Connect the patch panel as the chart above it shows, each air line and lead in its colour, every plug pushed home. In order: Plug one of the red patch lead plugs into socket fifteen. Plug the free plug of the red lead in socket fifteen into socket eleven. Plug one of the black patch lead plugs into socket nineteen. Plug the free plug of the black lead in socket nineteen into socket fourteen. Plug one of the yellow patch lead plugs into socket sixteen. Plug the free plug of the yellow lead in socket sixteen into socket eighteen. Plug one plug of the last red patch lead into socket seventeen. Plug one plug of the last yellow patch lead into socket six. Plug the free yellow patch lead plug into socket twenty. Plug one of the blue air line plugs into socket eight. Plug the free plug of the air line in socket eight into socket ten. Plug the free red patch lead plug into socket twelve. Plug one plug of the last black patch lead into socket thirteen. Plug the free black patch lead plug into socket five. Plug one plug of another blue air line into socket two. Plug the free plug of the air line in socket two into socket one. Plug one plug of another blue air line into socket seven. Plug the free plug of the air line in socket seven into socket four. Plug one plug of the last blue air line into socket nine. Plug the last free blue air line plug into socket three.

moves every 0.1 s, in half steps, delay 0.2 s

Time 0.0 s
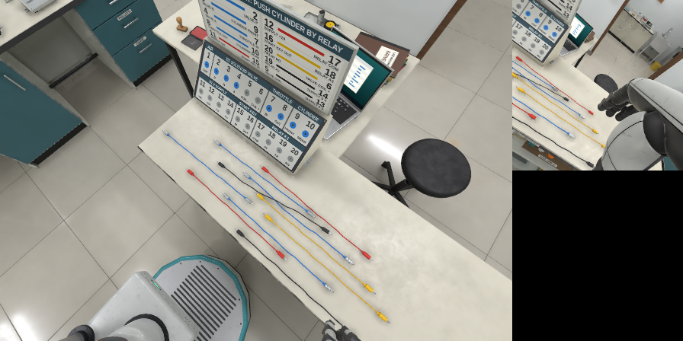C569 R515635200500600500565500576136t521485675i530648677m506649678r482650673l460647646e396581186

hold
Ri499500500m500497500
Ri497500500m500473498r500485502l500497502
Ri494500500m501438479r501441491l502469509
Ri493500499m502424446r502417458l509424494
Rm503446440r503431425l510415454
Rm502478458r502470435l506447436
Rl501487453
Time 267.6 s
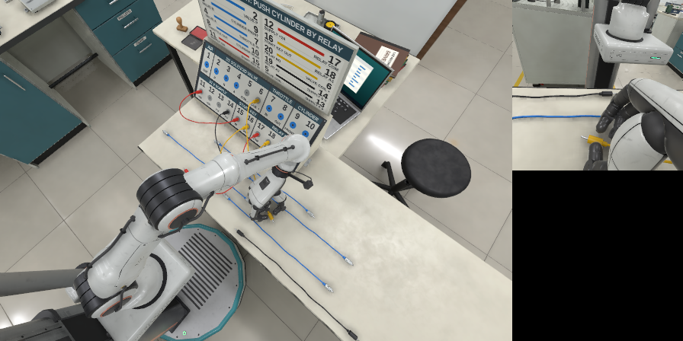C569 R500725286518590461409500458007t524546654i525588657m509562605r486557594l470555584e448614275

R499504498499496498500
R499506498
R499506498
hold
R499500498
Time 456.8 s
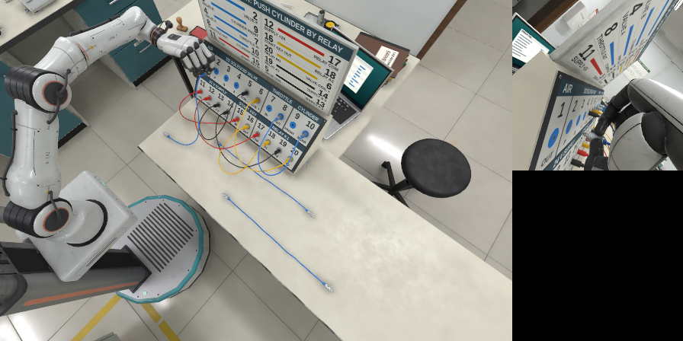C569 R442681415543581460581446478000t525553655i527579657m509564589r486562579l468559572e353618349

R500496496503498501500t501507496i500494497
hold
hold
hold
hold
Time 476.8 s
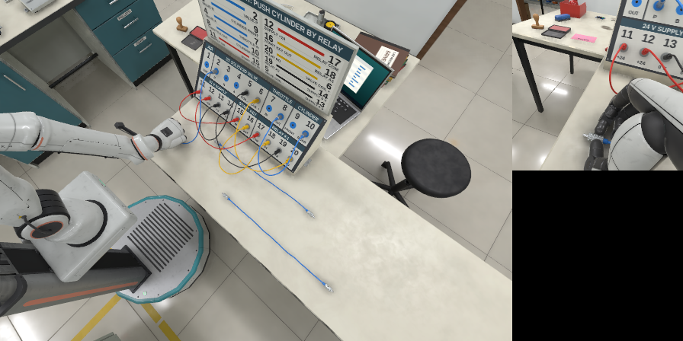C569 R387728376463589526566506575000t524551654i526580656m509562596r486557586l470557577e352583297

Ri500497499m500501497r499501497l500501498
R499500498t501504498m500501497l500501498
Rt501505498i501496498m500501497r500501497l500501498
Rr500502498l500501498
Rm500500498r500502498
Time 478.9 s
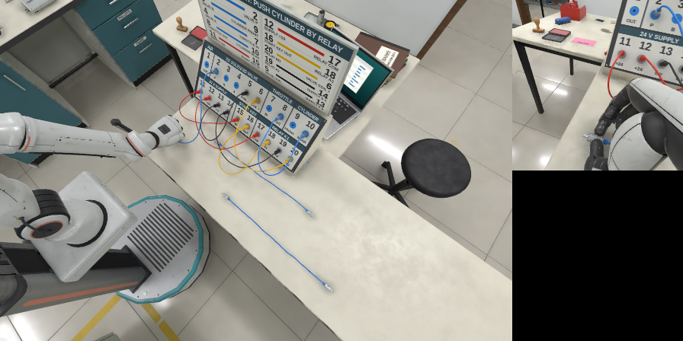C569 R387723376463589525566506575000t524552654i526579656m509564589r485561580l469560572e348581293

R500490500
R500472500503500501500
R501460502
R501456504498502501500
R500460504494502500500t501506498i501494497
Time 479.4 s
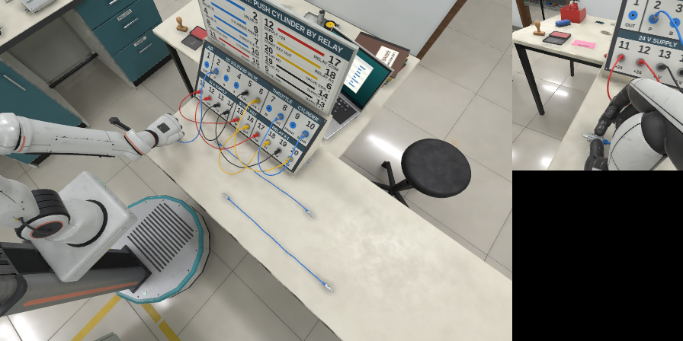C569 R387718377463589527566505575000t524552654i526579656m509564589r485561580l469560572e344580290

R500468504493502498500t501508497i501493496
R501476504491502499500t501509496i502491495
R501480504491504499500t501511495i502490494
R501480504491504499500t501512495i502488494
R501482504493502498500t502513494i503487493
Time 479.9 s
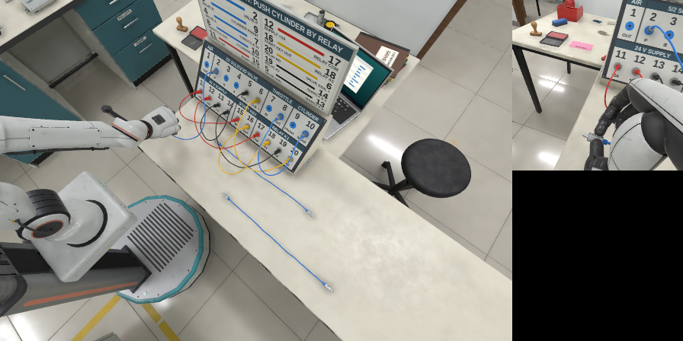C569 R388710378464591522568510572000t524552654i526579656m509564589r485561580l469560572e337579285

R501484504493502498500
R501486504491504499500t502514493i503486492
R501484504491504499500
R500484504491504499500
R501484504493506498500
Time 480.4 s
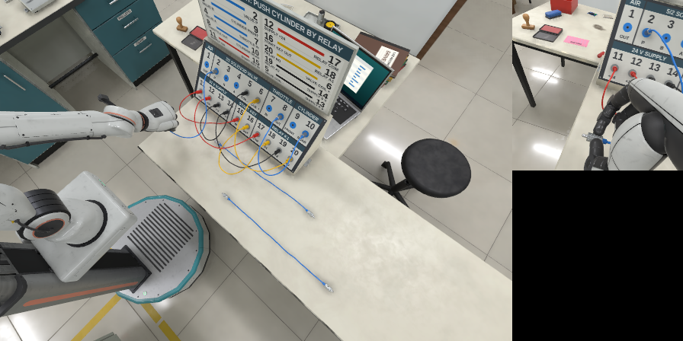C569 R388706379465592516571514569000t525552654i528579656m509564589r485561580l469560572e335579284

R501484504493506498500
R501484504491506499500
R504484505491508499500
R503484507491510499500
R503482507489510498500
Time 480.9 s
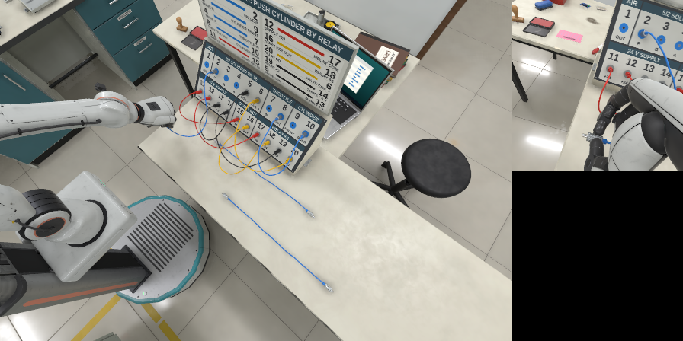C569 R389702380467594511575519563000t525553654i528579656m509564589r485561580l469560572e333578282

R504478509489512498500
R505478509489514498500
R506474510487516499500
R508472514485520499500
R508470516485522499500
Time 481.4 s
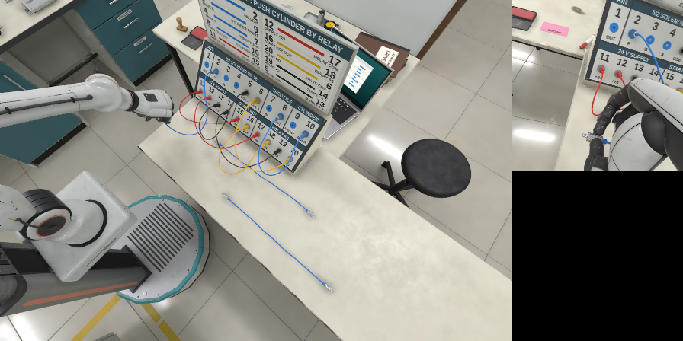C569 R390696382469595505583524550000t525553654i528579656m509564589r485561580l469560572e333578283

R508472516485522499500
R508470516486524497500
R508472516486524497500
R511470517486524497500
R512470519487524494500
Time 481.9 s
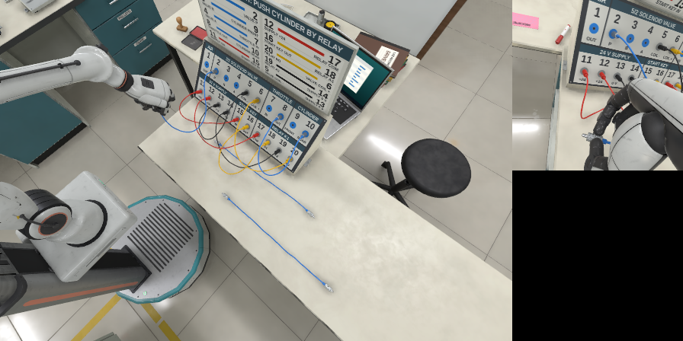C569 R393688386472596499592528526000t525553654i528579656m509564589r485561580l469560572e336579289

R512468521488524492500
R512470521488522492500
R515470522489522489500
R515470522491522488500
R516470524492520486500
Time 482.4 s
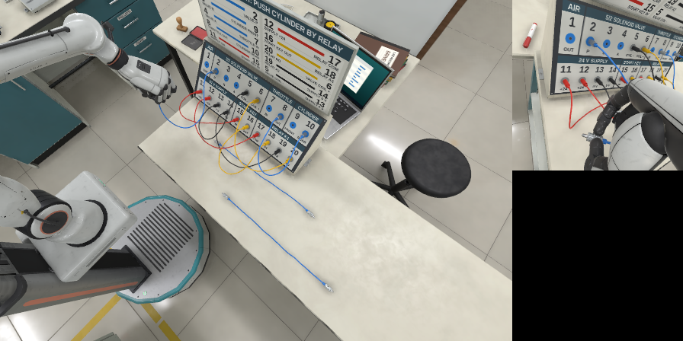C569 R397680392478597495597523503000t525553654i528579656m509564589r485561580l469560572e338581296

R518472523494520483500
R518474525493520481500t502514494i501485491
R520476524493518481500
R520478524492514479500
R520480524490512478500
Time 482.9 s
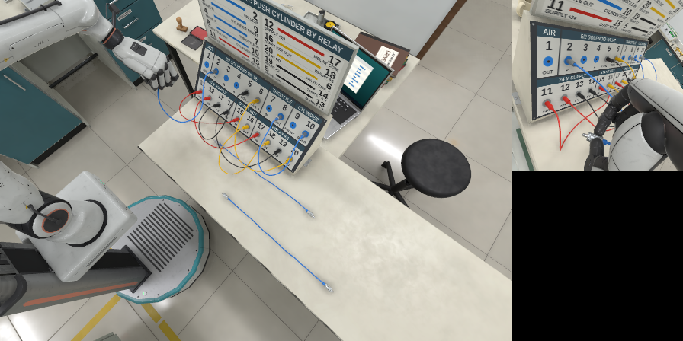C569 R404672399494599492598504480000t525553654i526579656m509564589r485561580l469560572e341585310

R521484526490512478500
R523488526489510476500
R524492523487508477500
R525494520487504477500
R525498520486502475500
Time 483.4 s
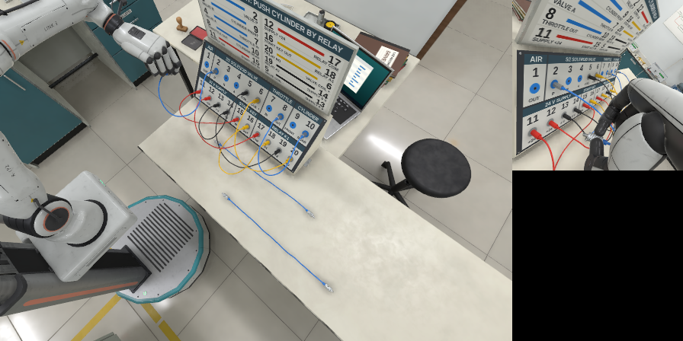C569 R411667405512598483594483471000t525553654i526579656m509564589r485561580l469560572e342590321

R526500522484502476500
R528506528484502476500
R531512531484502476500
R534524534485500478500
R538538537487500483500
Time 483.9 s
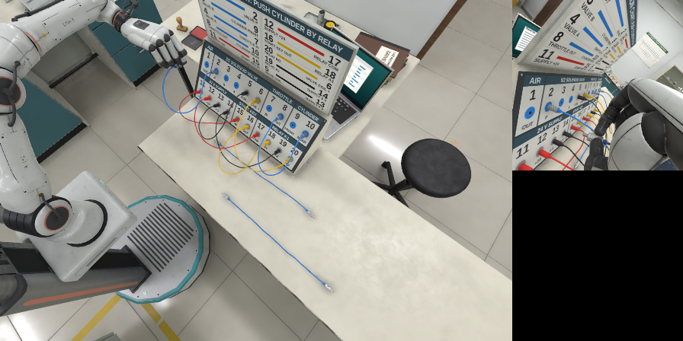C569 R420667413535588469586456472000t525553654i526579656m509564589r485561580l469560572e344603339

R538548539489498489500
R536554538492498495500
R529548530495498498500
R521536520496496500500
R510518509
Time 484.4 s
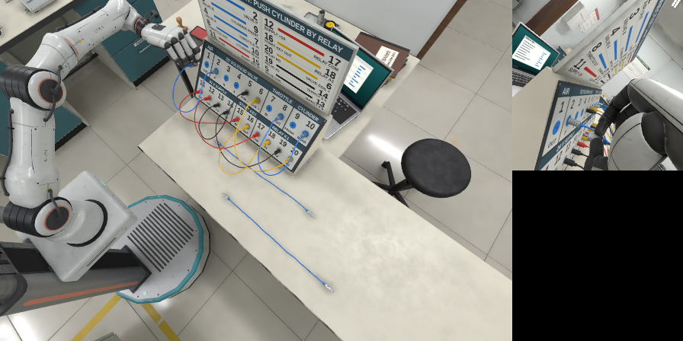C569 R430678423543582461581446477000t525553654i526579656m509564589r485561580l469560572e349622353

R504506500
R501500497t502511496i503487492
Rt501507498i502491495m500500499r500501499l500500499
Rt501505499i502493496
hold
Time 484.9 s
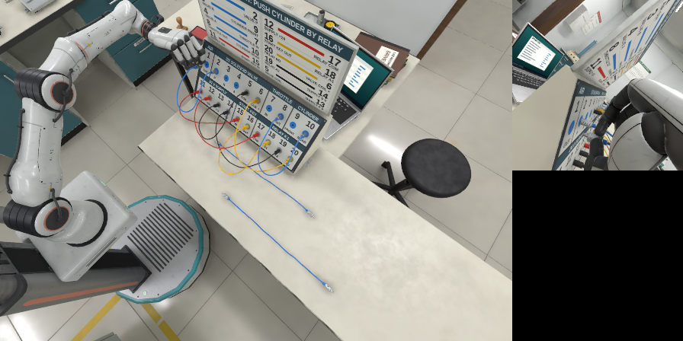C569 R432681425543581461582446479000t525553654i527579656m509564589r485561580l468560572e350625354

Rl501500500
R500498496m500500501
hold
hold
R500500496
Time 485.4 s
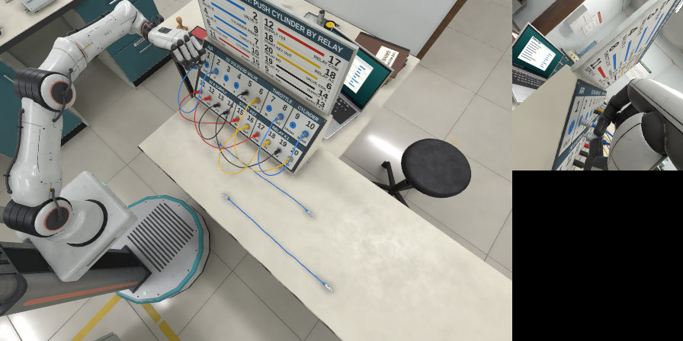C569 R432681425543581461582446479000t525552655i527579656m509564589r485562579l468560572e350624354

hold
hold
hold
hold
hold
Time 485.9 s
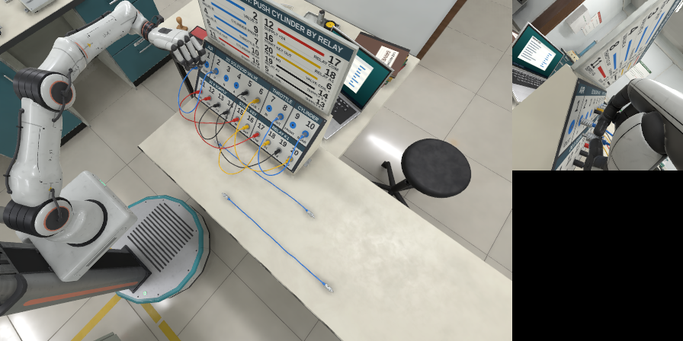C569 R432681425543581461582446479000t525552655i527579656m509564589r485562579l468560572e350624354

hold
R502498499
R505498502500502500500
R507500506
R507502508500502500500
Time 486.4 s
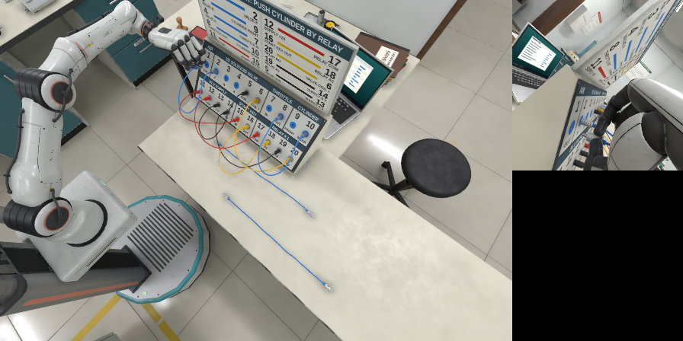C569 R432681425543581460582446478000t525552655i527579656m509564589r485562579l468560572e350626354

R507500508
R507500508
R504500505500500500500
R503500503
R502498499500500500500
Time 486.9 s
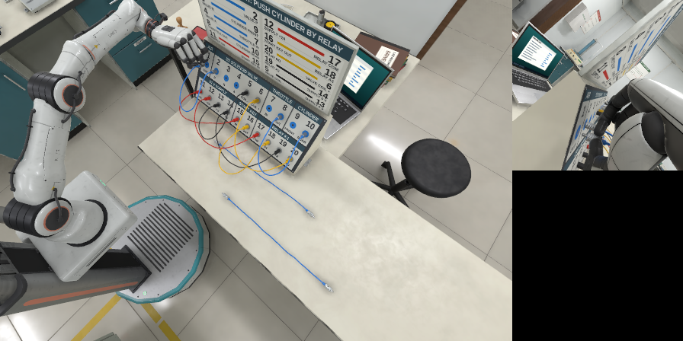C569 R434682428542581460581446478000t525552655i527579656m509564589r485562579l468560572e351632357

R501498497
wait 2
Rt500509496i501490494l501500501
R502498499i501489494
R503498501t501510495i502488493
R504500500
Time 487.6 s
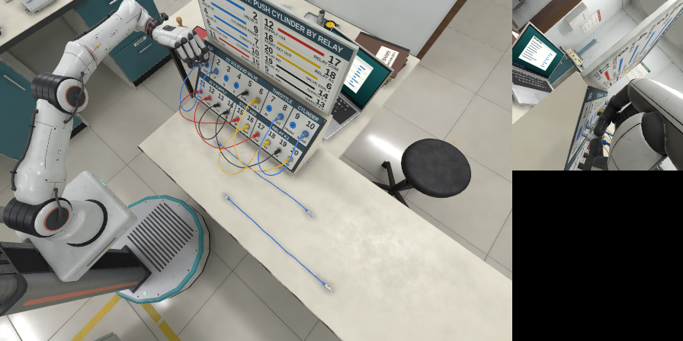C569 R434682428542581459581446478000t525552655i526579656m509564589r485562579l469560572e351633358

hold
R502500499
R502500499
R502502499
R502500499
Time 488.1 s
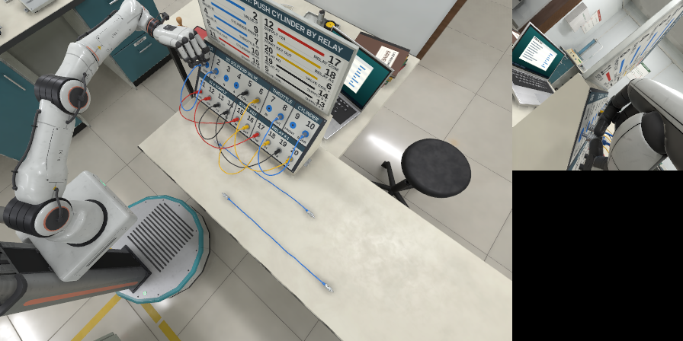C569 R435682429542581459581446478000t525552655i527579656m509564589r485562579l469560572e352635358

R502500499t501512495i502487493
R502500499t501515493i502485491
Rt502517492i503483490
Rt503519490i504481488
R501498497t504522488i505479486
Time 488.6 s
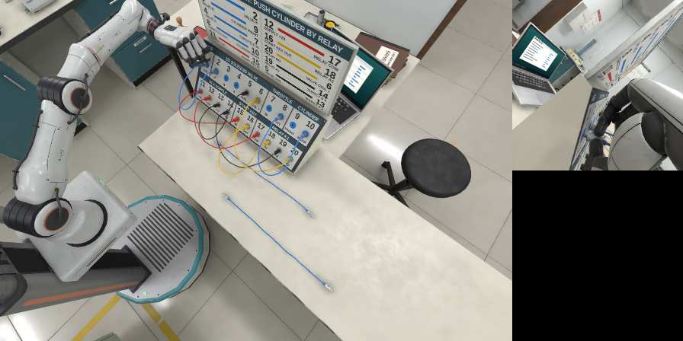C569 R435683429542581459581446478000t524552655i526579656m509564589r485562579l469560572e352636359

Rt504524487i505477484
hold
hold
R502498499
R503498501
